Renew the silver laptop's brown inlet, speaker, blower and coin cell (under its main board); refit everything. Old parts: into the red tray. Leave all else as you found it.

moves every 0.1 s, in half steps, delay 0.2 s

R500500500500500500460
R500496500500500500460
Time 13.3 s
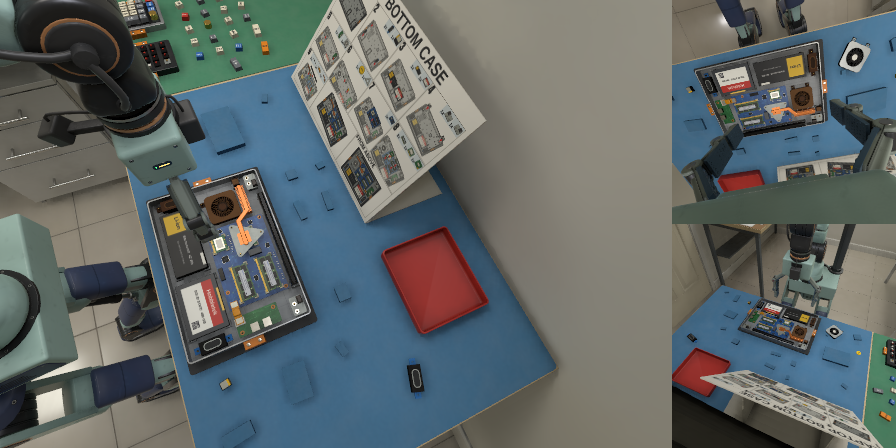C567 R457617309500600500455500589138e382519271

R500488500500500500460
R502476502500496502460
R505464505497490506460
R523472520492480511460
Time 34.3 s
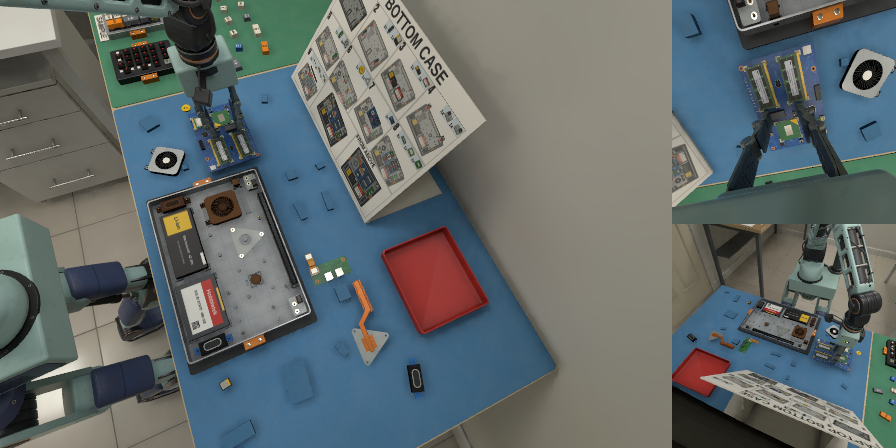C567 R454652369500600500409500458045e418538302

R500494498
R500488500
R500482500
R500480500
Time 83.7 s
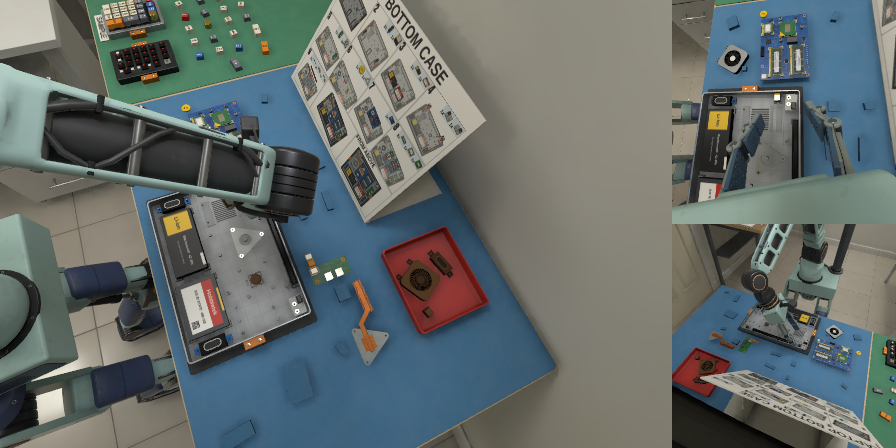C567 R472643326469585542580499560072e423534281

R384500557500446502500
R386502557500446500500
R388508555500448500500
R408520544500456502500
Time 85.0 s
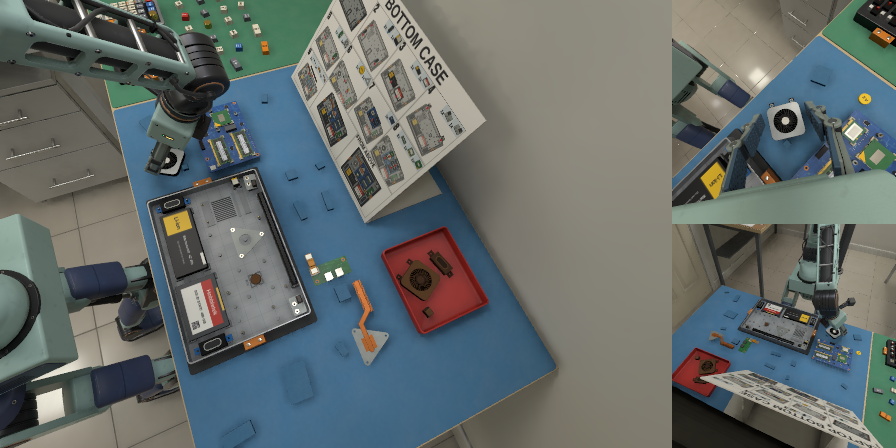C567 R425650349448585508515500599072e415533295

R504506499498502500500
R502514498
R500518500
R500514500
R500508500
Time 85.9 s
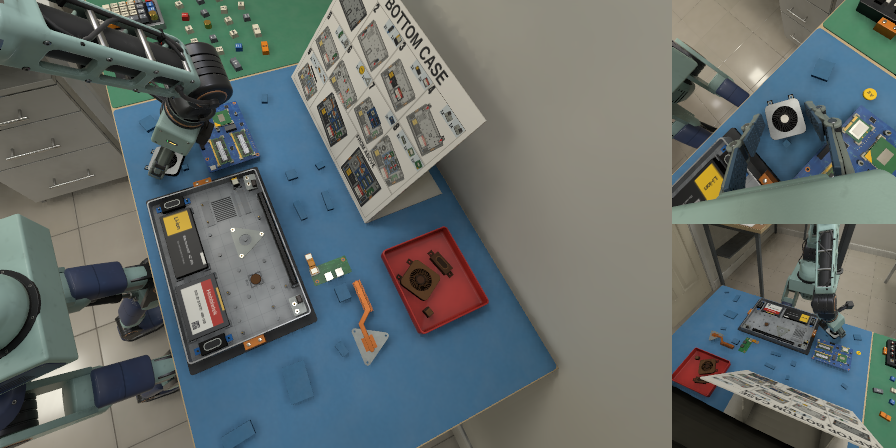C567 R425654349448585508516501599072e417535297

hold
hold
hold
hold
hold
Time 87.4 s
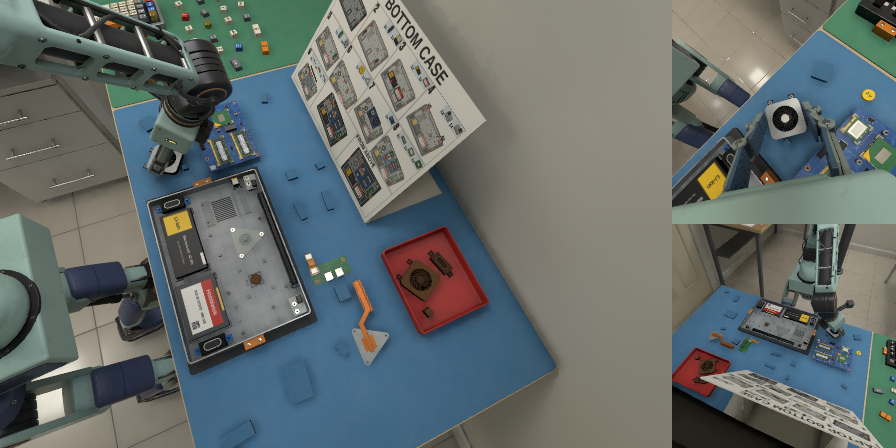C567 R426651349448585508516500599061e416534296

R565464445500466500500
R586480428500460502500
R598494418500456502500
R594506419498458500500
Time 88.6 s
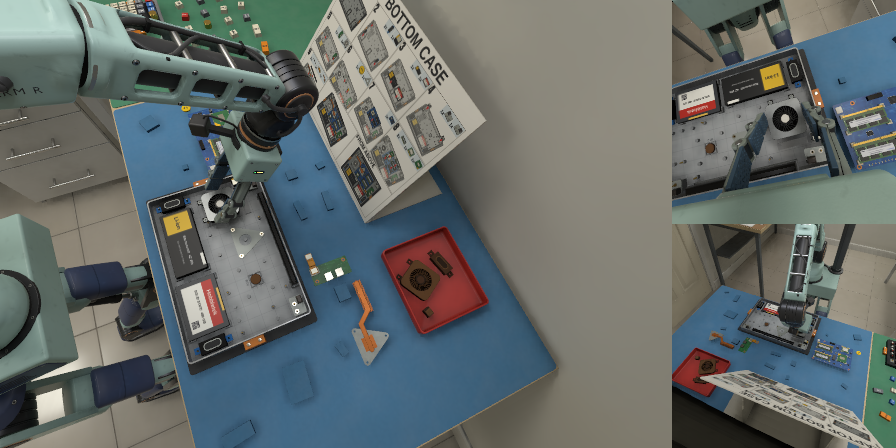C567 R458648322451585481463500593061e430542294

hold
R500504498
R502508498498500498500
R502512498
R502516500
R500514500
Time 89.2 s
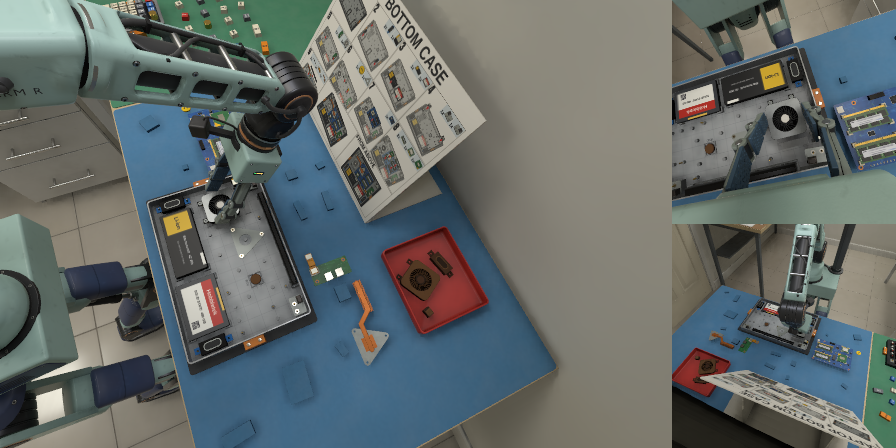C567 R458649322451585480463500593061e430542294

R500512500
hold
R498508500
hold
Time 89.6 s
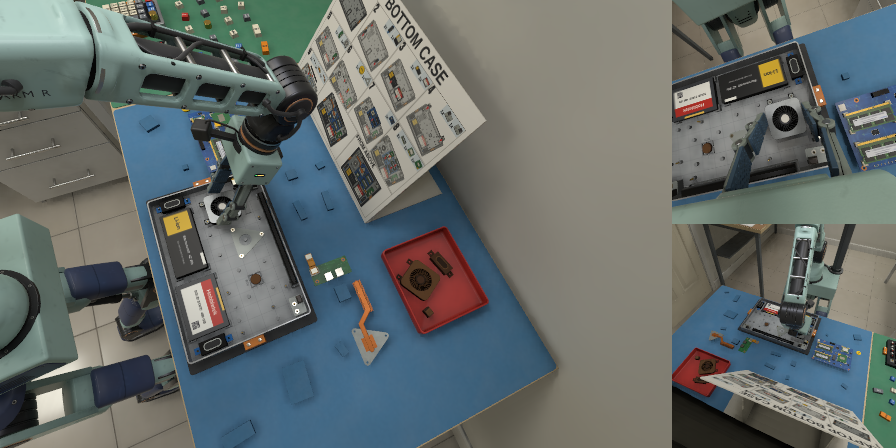C567 R458651322452585480463501593061e431543295

hold
R498502500500500500515
R498502500500500500507
R500500500
R500496500
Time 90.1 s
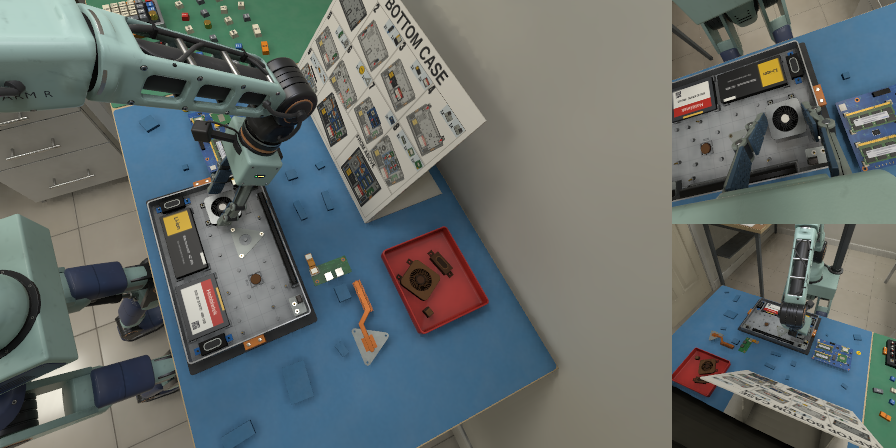C567 R458651322452585480463501593062e431543295

R500494500
R500490500
R500486500
R500484500
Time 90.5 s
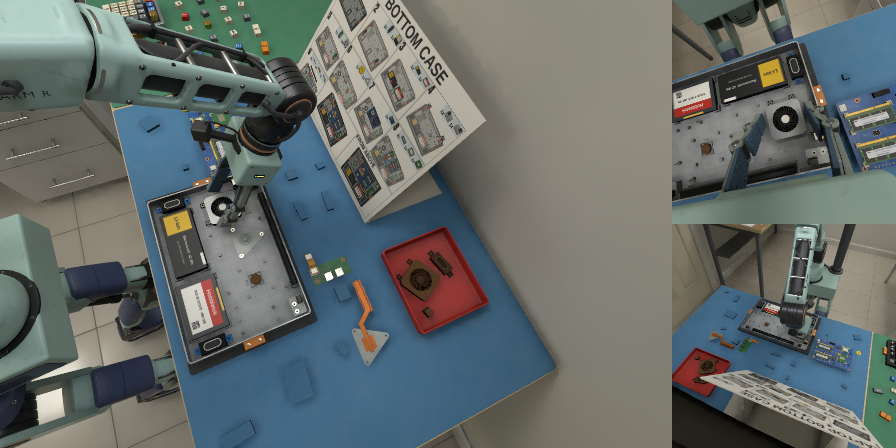C567 R458651322452585480463501593068e430543295

R500488500
hold
hold
hold
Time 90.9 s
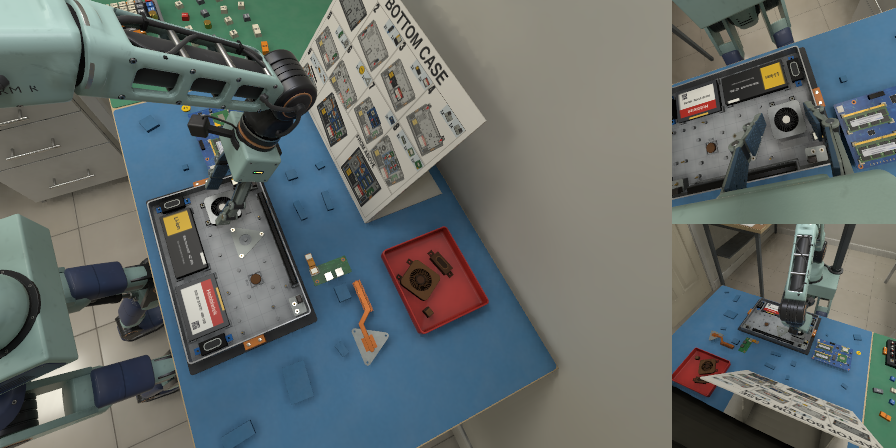C567 R458648322452585480463501593068e429542294

R500494500500500500460
R503486496500496500460
R506480485500482500460
R513480472500464500467
R521484455500442500500
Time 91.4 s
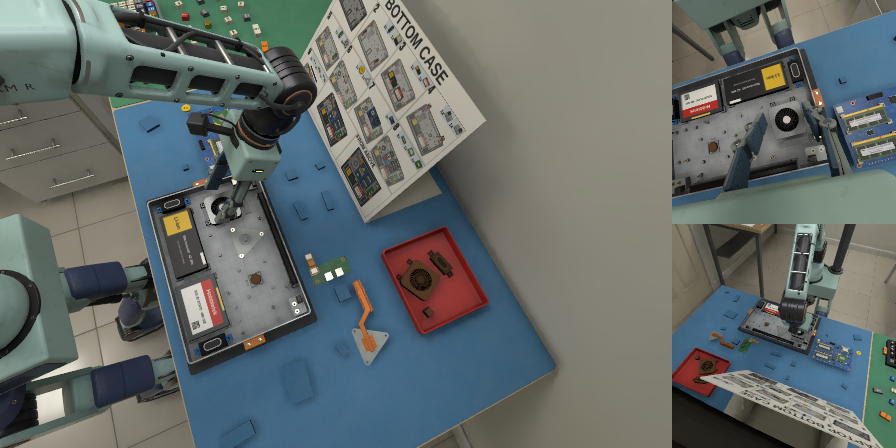C567 R458647322452585480462501593058e429541294

R527488442500430500500
R530492436498422500500
R533496434498422500500
R533500434498422500500
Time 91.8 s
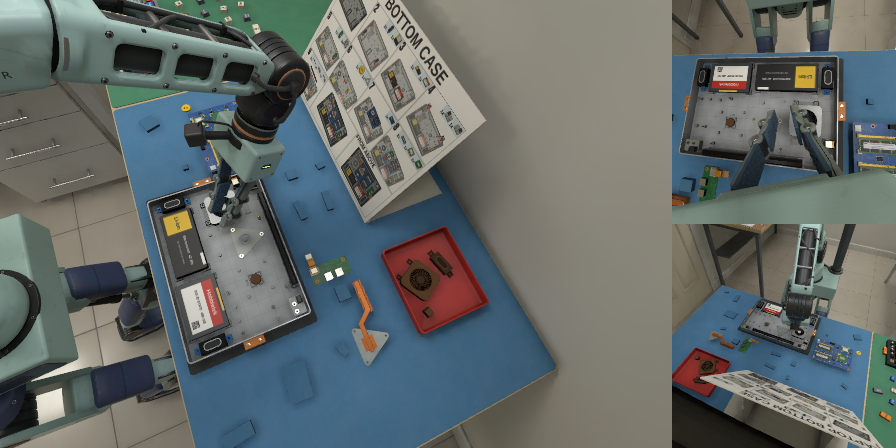C567 R462643312463585464430500571025e426539293

R533502432498420500500
R532506436498422500500
R532512440498424500500
R526522449498430500500
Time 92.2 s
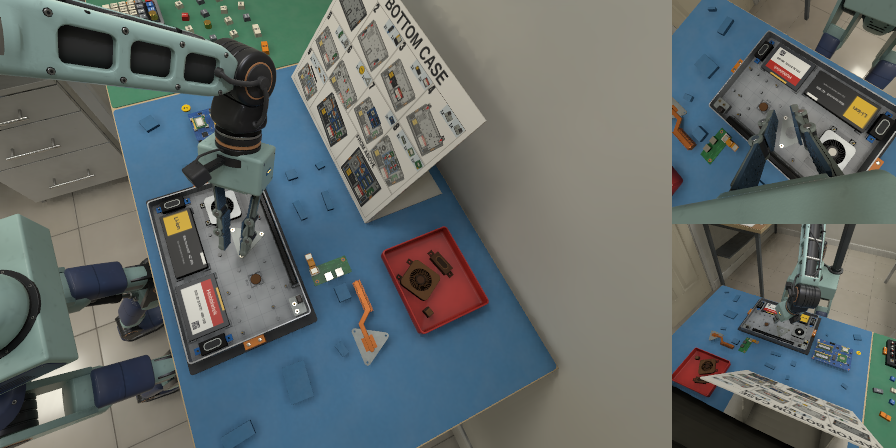C567 R469643298490585448402500519025e419533289

R520532463500440500500
R511532479500464498500
R503522492
R500510500
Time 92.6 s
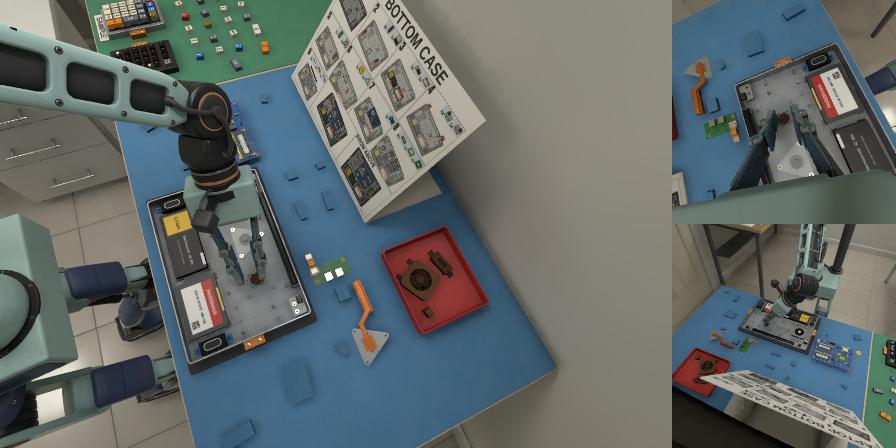C567 R475648287517585450406499467025e411528283

hold
hold
hold
hold
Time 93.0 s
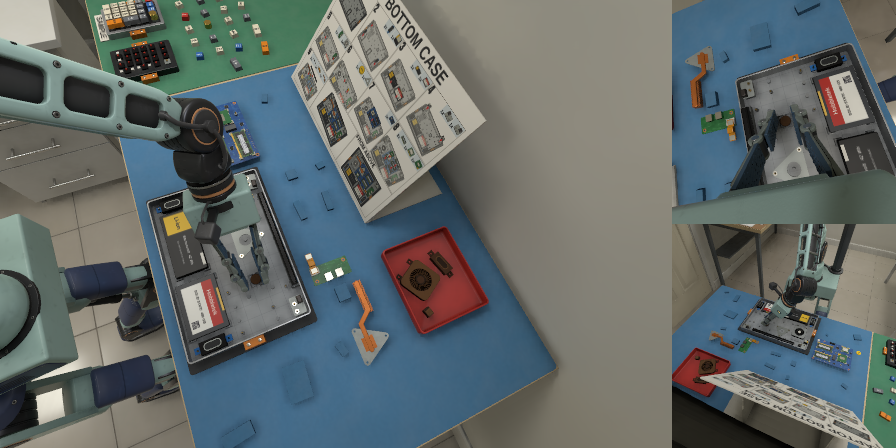C567 R475651286520585451407500462025e412528283

R502500500500500502500
R504502503
R504506503
R502508500
R500506500
R500506500
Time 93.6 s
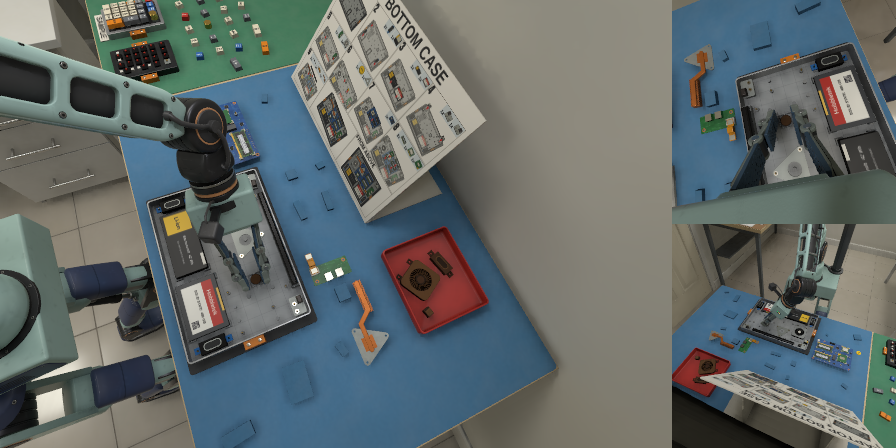C567 R476651286519585451407499462025e413529284

R500504500
hold
hold
R500502500500500498495
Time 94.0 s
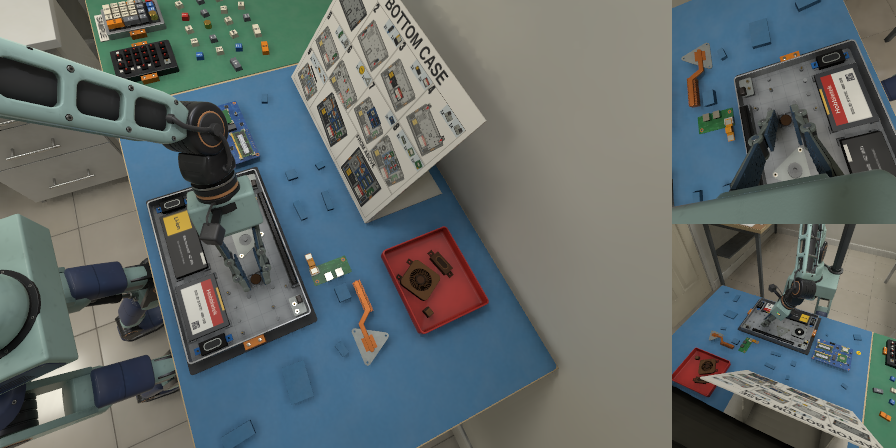C567 R476652286519585451407499462025e413529284

hold
R500502500
hold
hold
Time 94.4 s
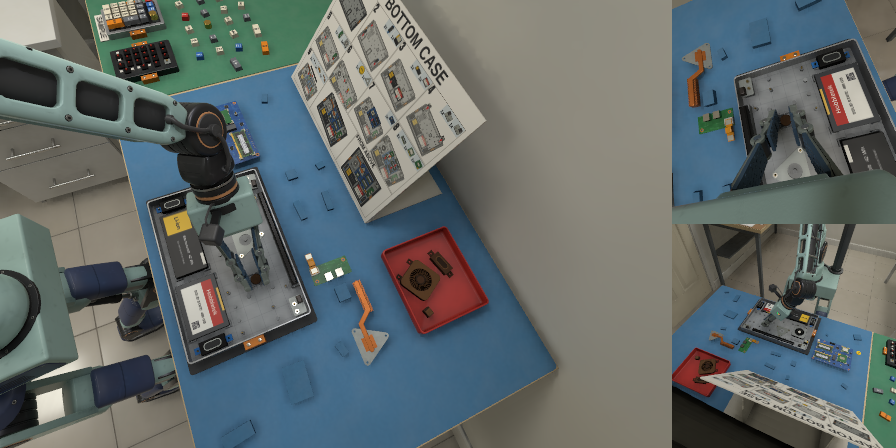C567 R476653286520585451407500462020e413529284

R500502500500500500496
hold
R500502500500500500496
hold
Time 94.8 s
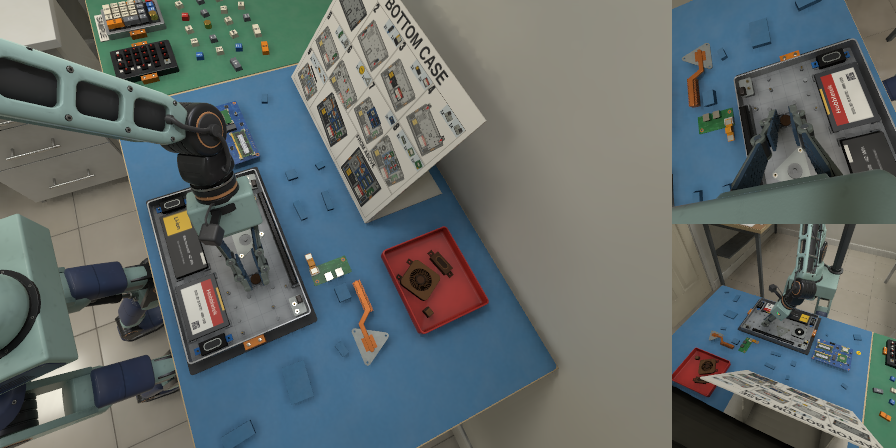C567 R476653286520585451407500462019e413529284

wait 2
R500498500
R500494500
R500486500
R502476500
R514460498500496500500
R535450495500492500500
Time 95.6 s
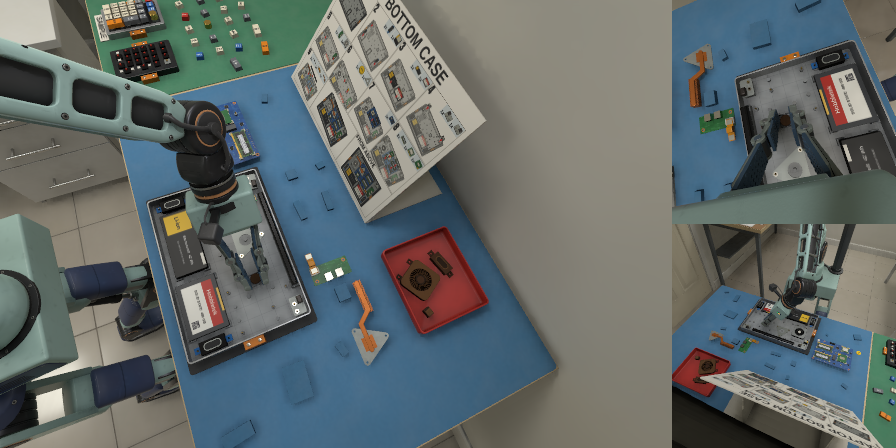C567 R476651286520585451407500462019e412529284

R572458493500488500500
R607474490500482502500
R623490489500480500500
R625496489500478498500
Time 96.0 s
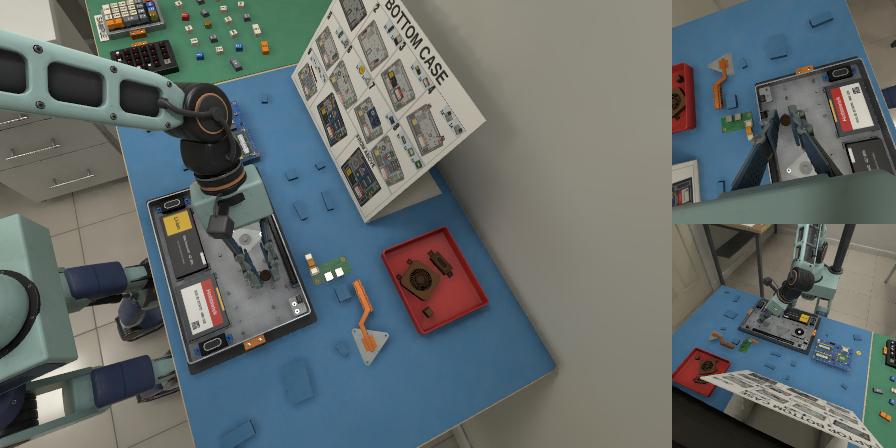C567 R484642285523585452410500457019e411528281

R627500489498478498500
R627502489498478498500e567542488
R629502490501478496500
R629500490501478496500
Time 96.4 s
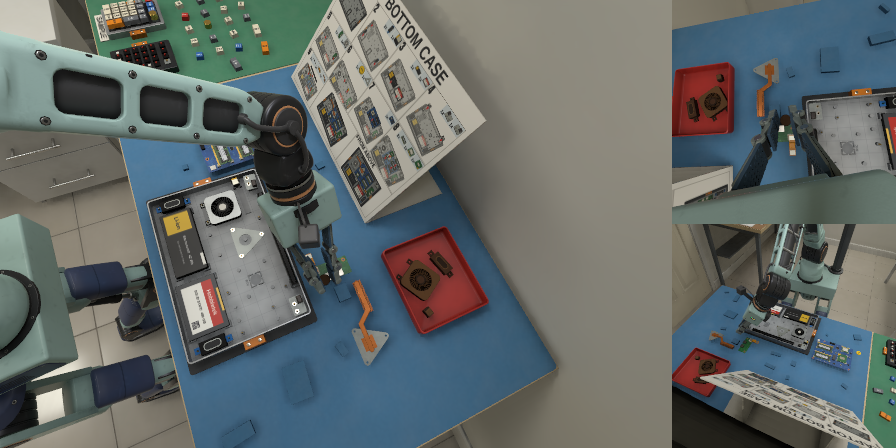C567 R511641283528585456417499444019e424535281

R629500490501478496500
R625502491501478496500
R621504491501478496500
R612508493500480498500
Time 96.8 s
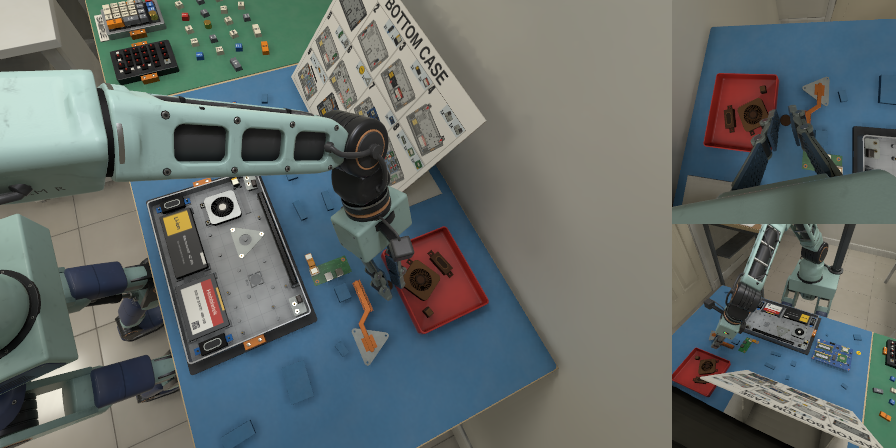C567 R539641281535585461427499432019e439547278

R584516493500486498500
R555522496501490496500
R526522500
R508520501
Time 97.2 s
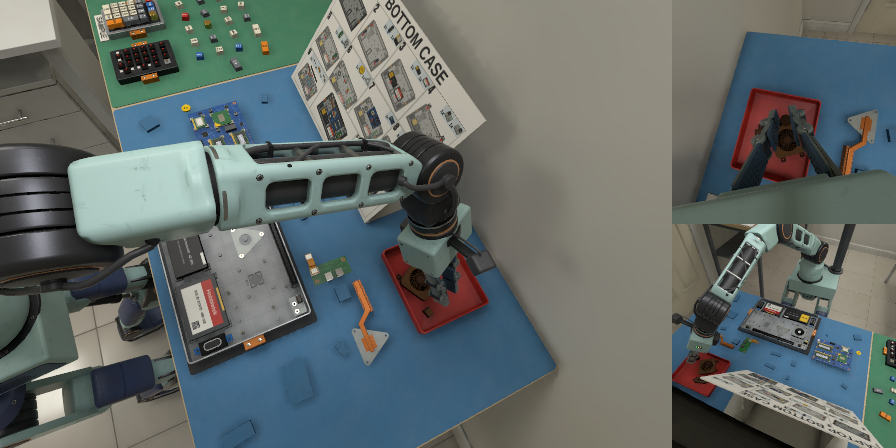C567 R560642279539586466435499424019e453563276

hold
R500502502
hold
hold
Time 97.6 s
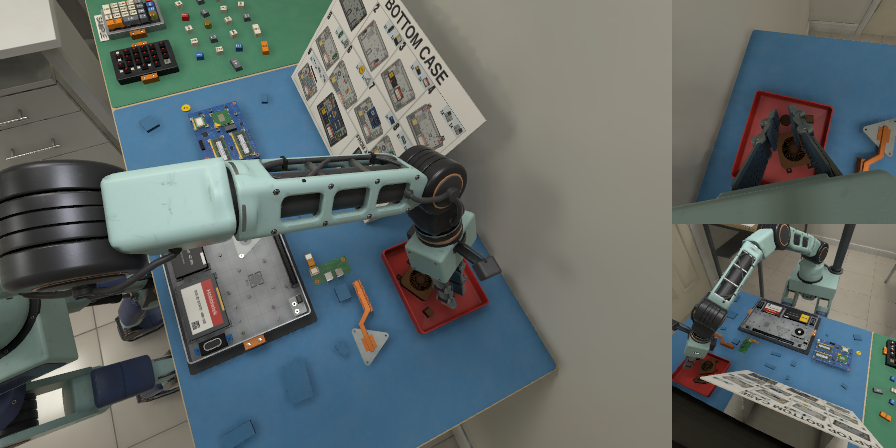C567 R565647278542585467438500422019e454566277

R500516502500498500500
R500530502
R502534500
R502528502498500500500
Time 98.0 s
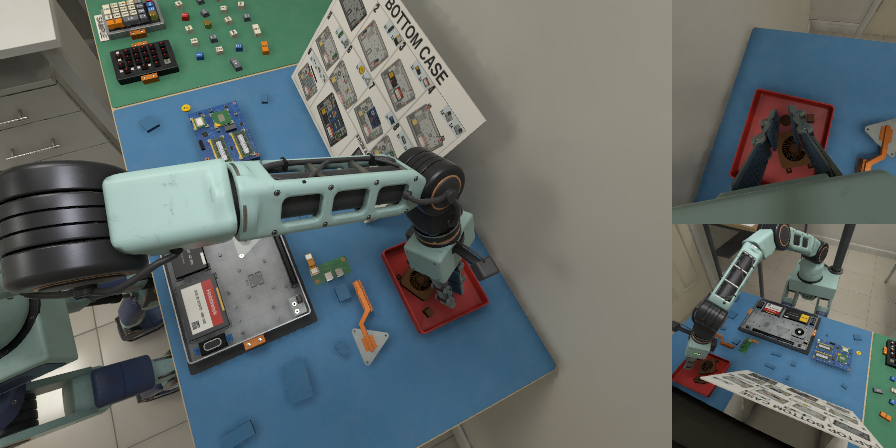C567 R565649279542585468438500421019e454567277

R500520502
R500514500
hold
hold
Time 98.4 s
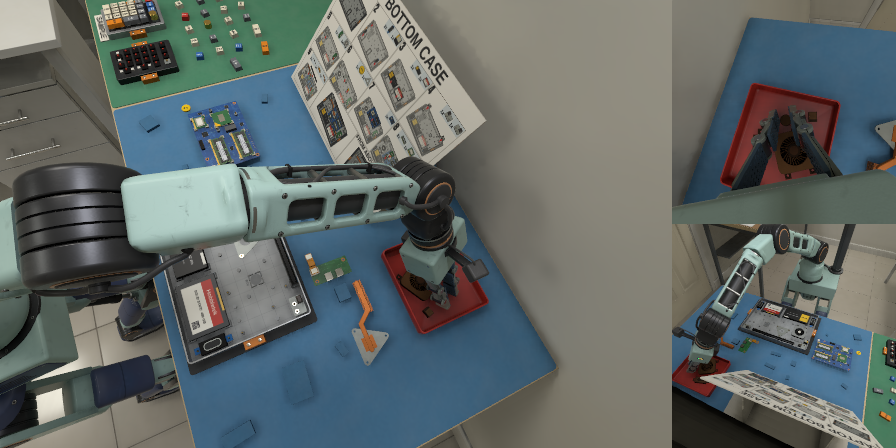C567 R565654279542584467438500421019e456569278

hold
R500502500500500500500
hold
hold
hold
R500500500
hold
hold
hold
R500500500500500500514
R500502500500500500508
R500504498
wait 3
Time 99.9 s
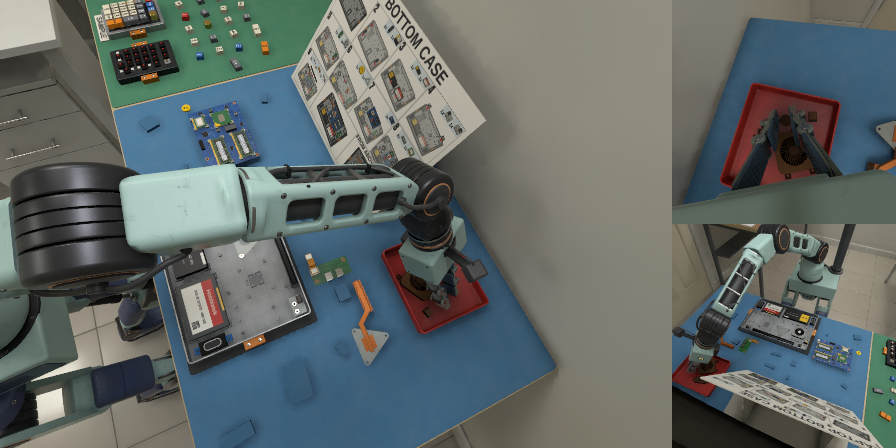C567 R565654279542584467439500421019e455569277

hold
R500502500
hold
hold
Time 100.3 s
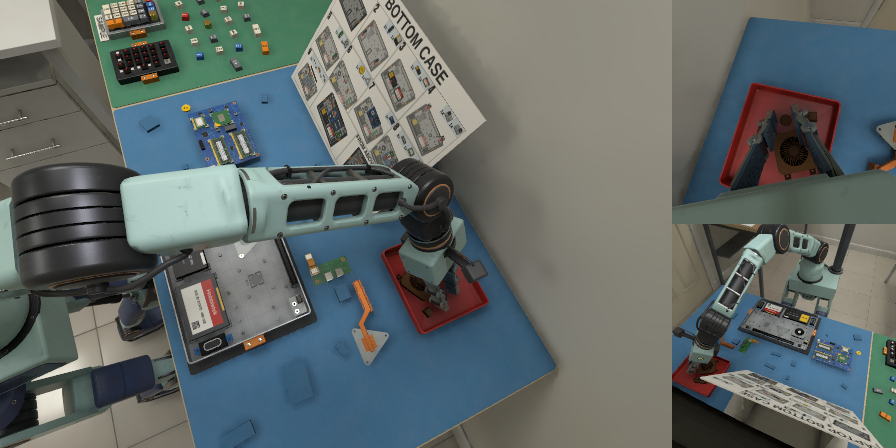C567 R565654279542584467439500421027e456569277

R500478500
R495456503
R475444518500502500500
R449454539500506502500
R423468563500508500500
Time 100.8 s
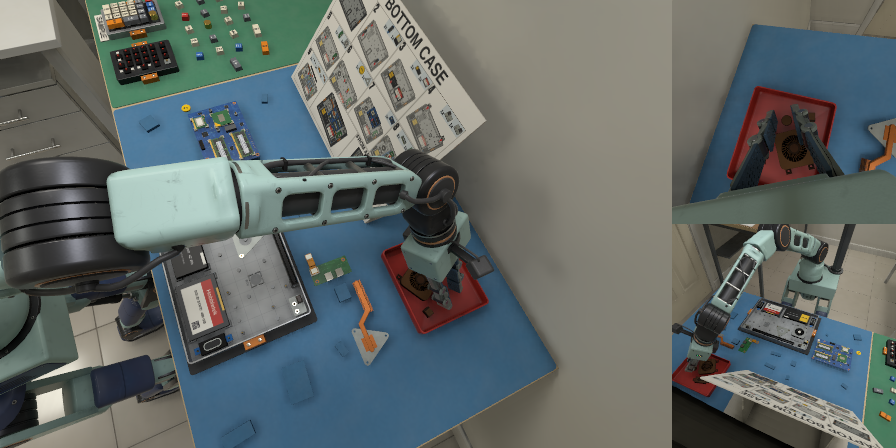C567 R564648280542584467438500421027e454567277

R407486575500510500500
R396496581500512502500
R399500579500512502500
R396500581500512502500
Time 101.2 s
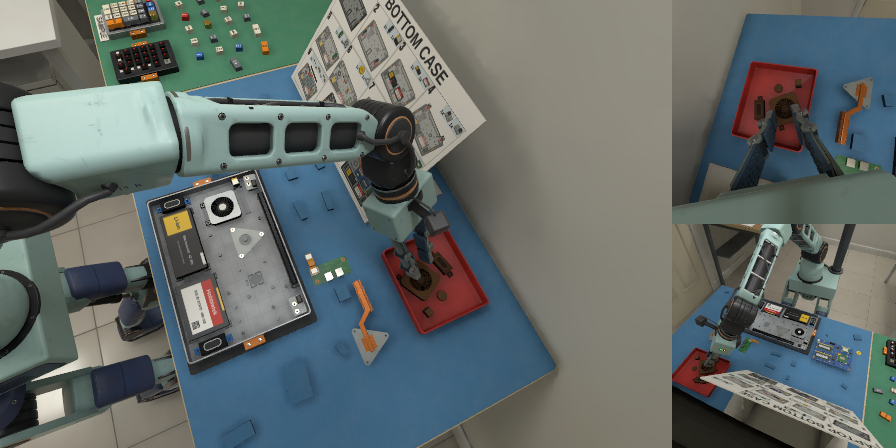C567 R547643294540584465434500425027e445554283

R397500579500512502500
R396500581502512502500
R398500581500512502500
R398500581500512502500
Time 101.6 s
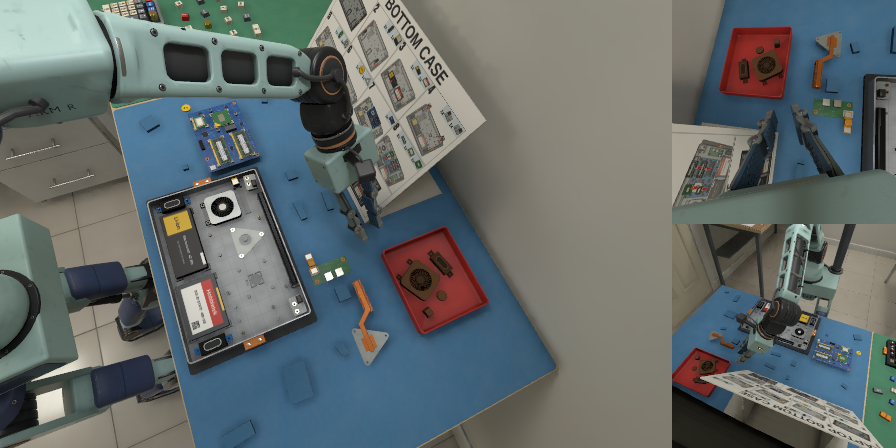C567 R524643311537584461427500431027e435546292

R394502585500512502500e472492534
R397500579500512502500
R399500579502512502500
R398500581502512502500
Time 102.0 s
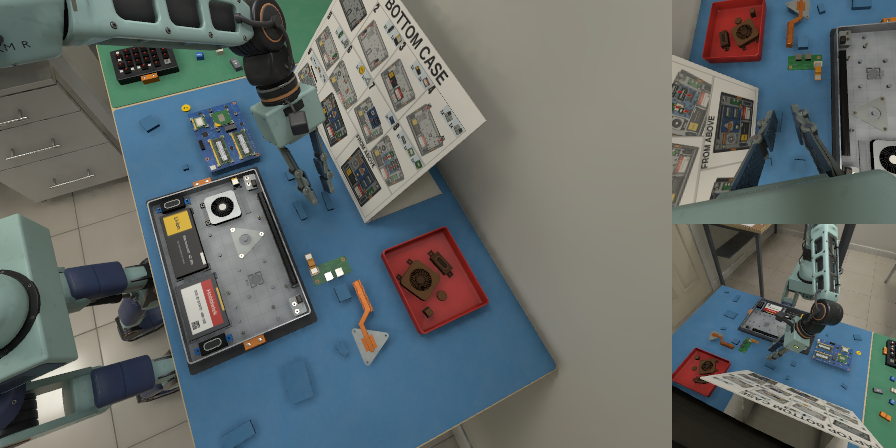C567 R502642329534584458422500438027e427542299

R397502579500512502500
R399502579500512502500
R398500581500512502500
R396500581500512502500
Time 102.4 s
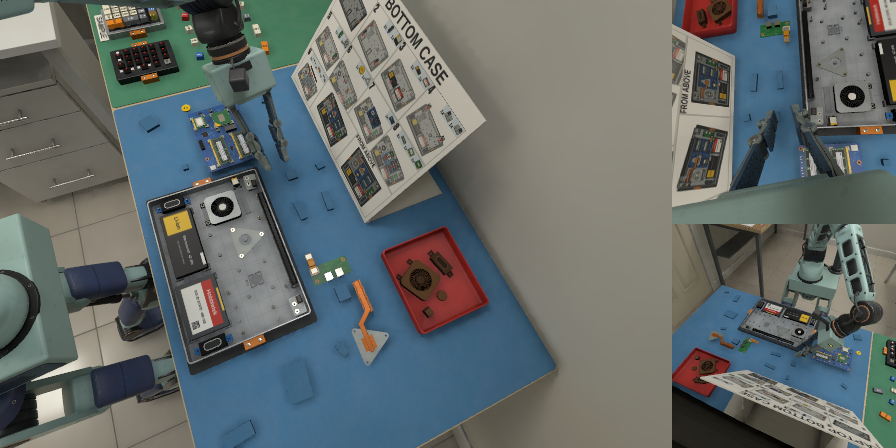C567 R479642346530585456417500445027e420542308

R394500581500512502500
R397500579500510502500
R397502579502510502500
R399504579502512500500
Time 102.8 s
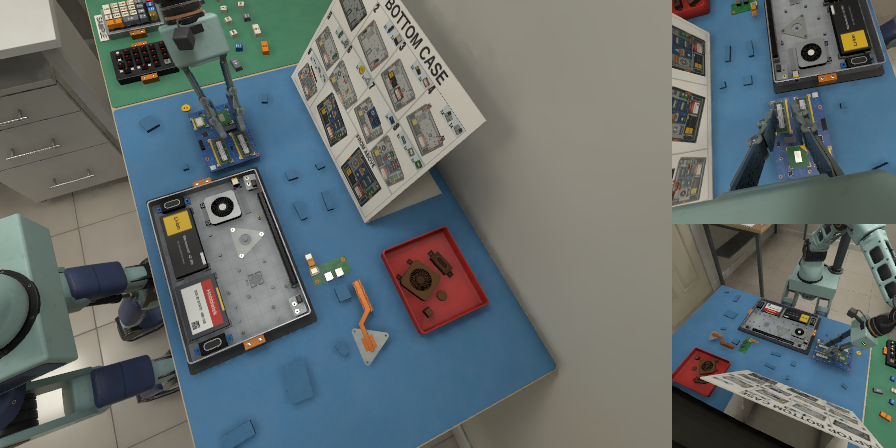C567 R457642364525585453412500452027e415546319

R401510576500512500500
R417526562500510502500
R440542545500508502500
R470540524
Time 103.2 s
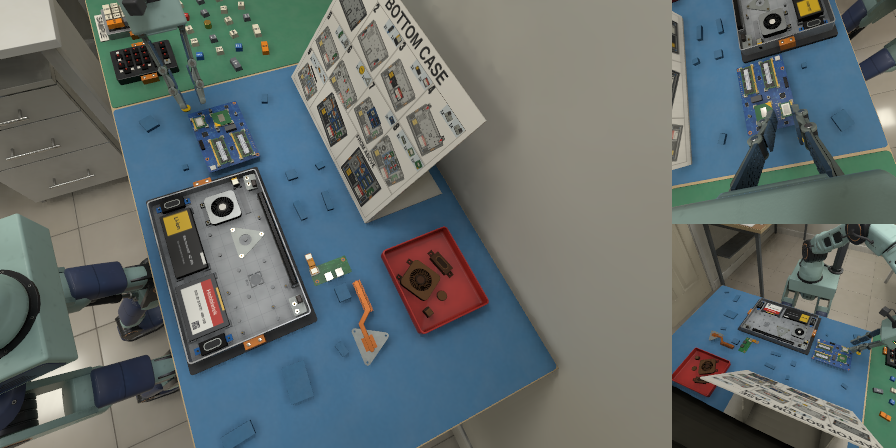C567 R435644381521585451408500460027e408553331

R491530509
R500514500502500500500
hold
hold
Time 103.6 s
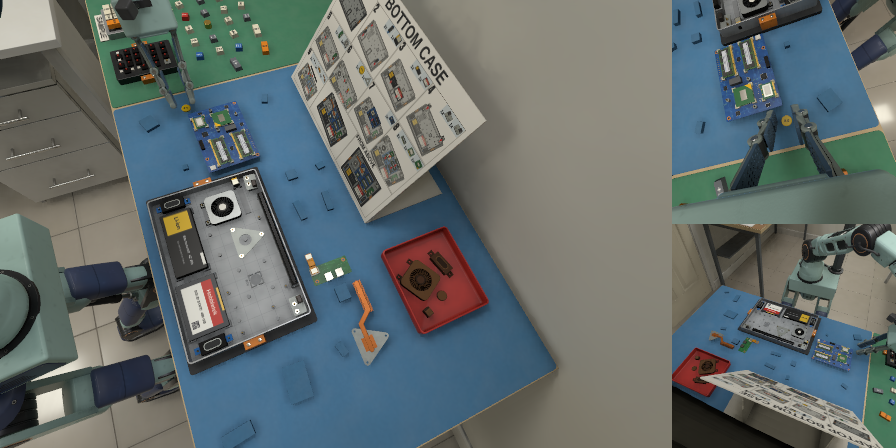C567 R429651385519585450407499462027e405561338

hold
hold
R500504502
R500508502500500498500
R500514502
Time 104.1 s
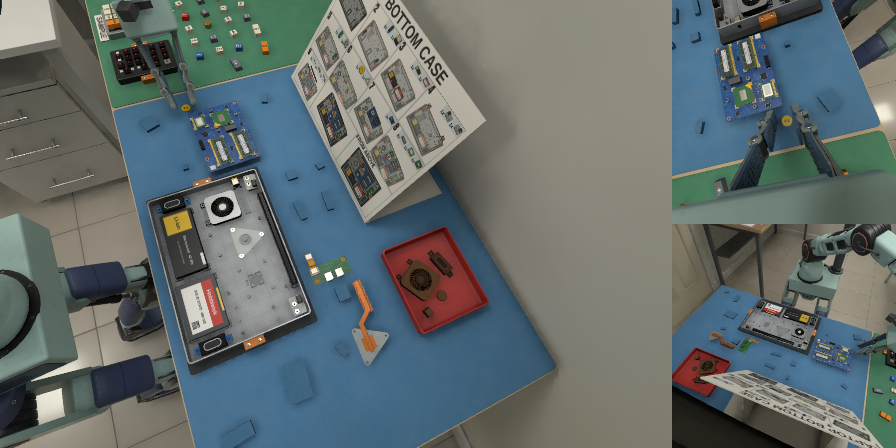C567 R429651385519585451407499462027e405560338

R500516500
R500514500
R500510500
hold
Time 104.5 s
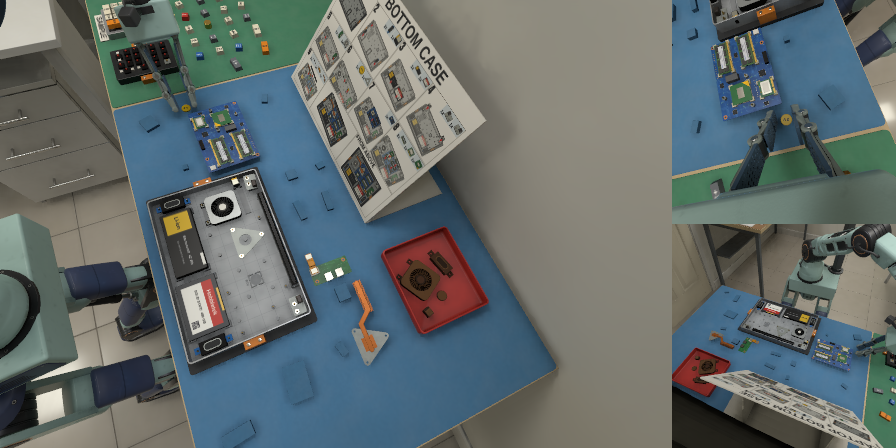C567 R429654385520585451407500462027e405562339

hold
hold
hold
R500502500
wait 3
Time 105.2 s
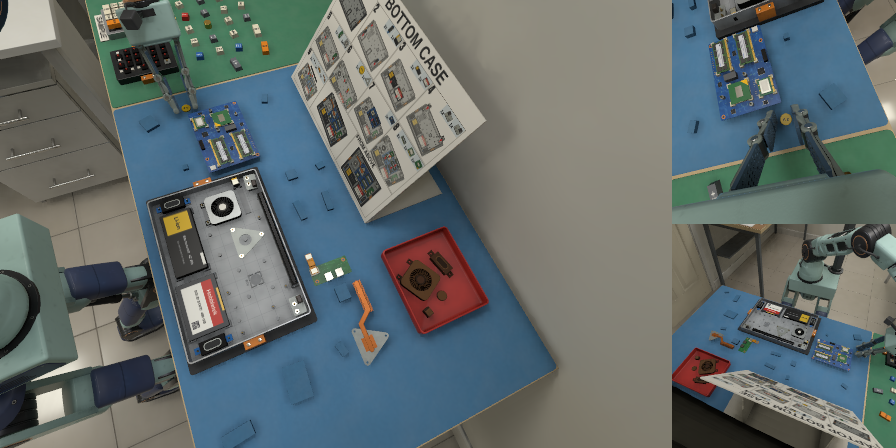C567 R429655385520585451407500462027e405562339

R500500500500500500489
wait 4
R500500500500500500496
hold
hold
R500482500
R503462496
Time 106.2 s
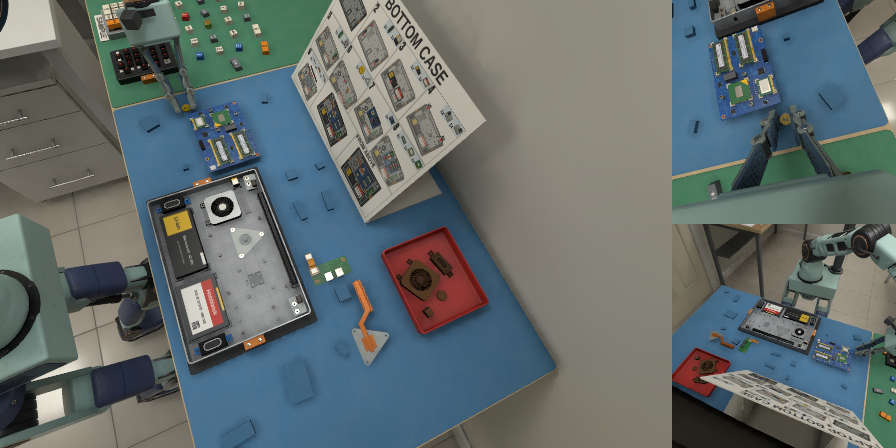C567 R429655385520585451407500462019e405562339

R509450479
R521450457
R536462425
R548480400
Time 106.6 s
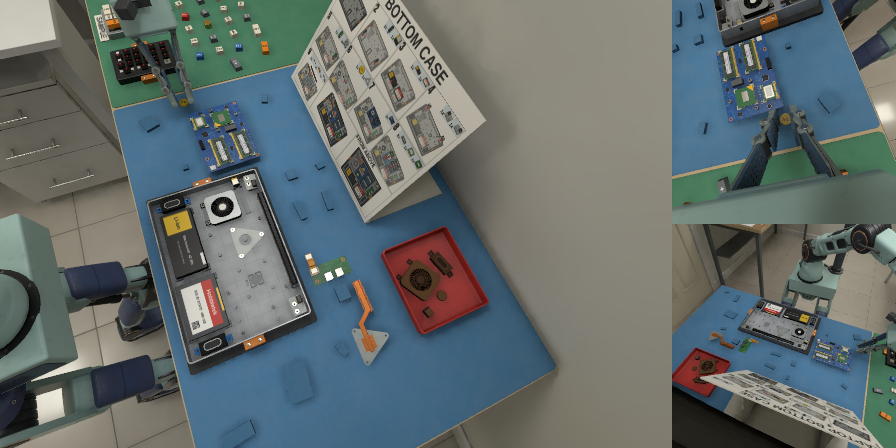C567 R429650385520585451407500462019e405558336

R552490389e520442422
R554496385
R556500385
R554500387
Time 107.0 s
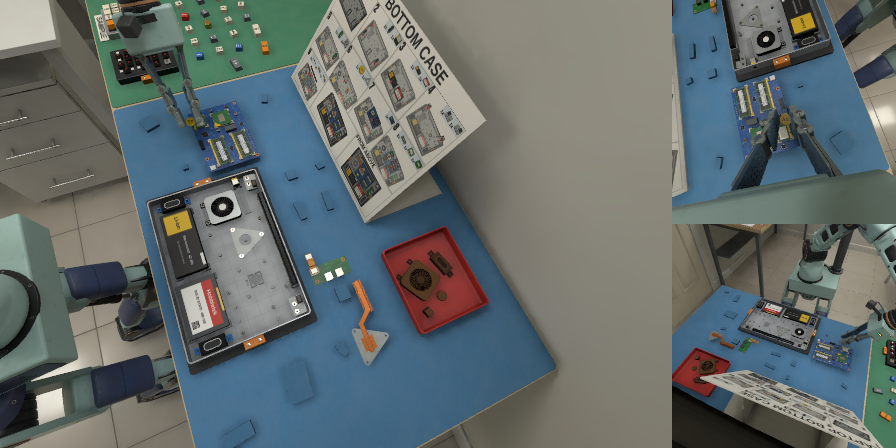C567 R439643364520585452407500462019e408544321

R554500385498502500500
R555498383
R554498385
R554500387
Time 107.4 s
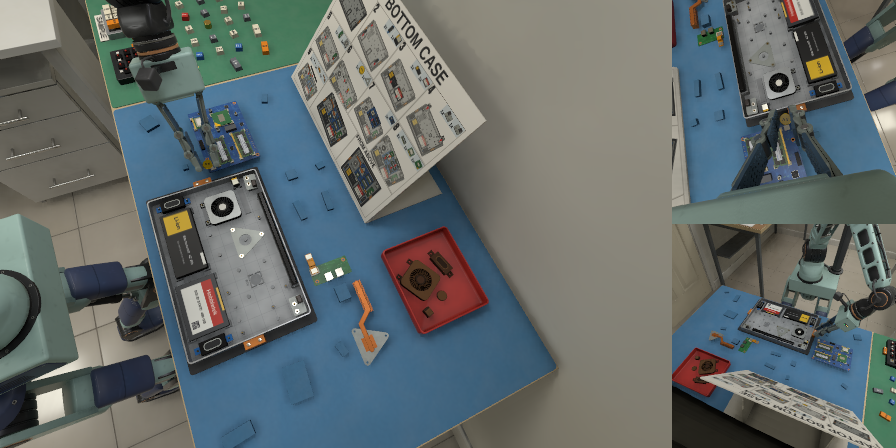C567 R451643338520585451407500463019e409534305

R556500385
R556500385
R554502385
R551508391
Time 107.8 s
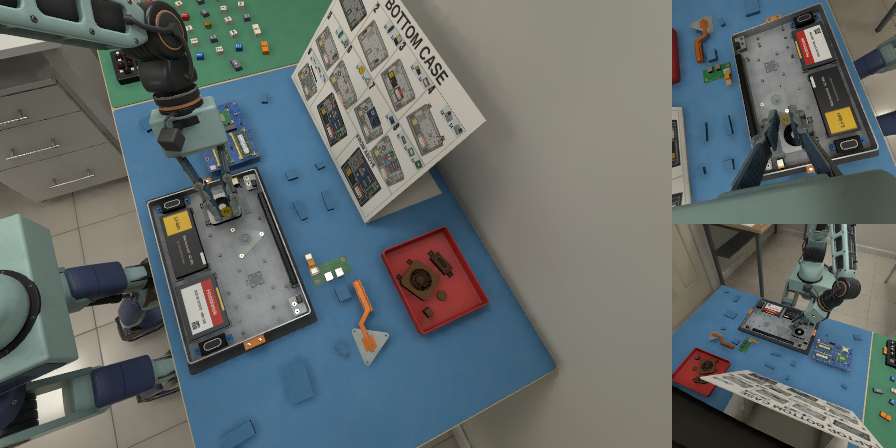C567 R463643313519585451407500463019e407529292

R540524413
R527536442
R515534470
R505524491
